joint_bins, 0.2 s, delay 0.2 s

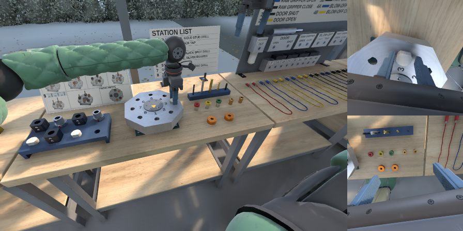R joints -3 116 18 105 -62 96 -159, 602 -584 340, 0 0 -100, 0 -100 0, 110. L joints 96 4 -89 97 97 -91 -6, 622 -261 95, -1 1 -100, -99 16 1, 41. Torso joints 491. Base. Camera 137 -42 458, 69 -31 -66, -41 -91 0

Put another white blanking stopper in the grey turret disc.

128 128 128 128 128 128 128 255 131 143 130 141 132 126 157 94 128 128 128 128
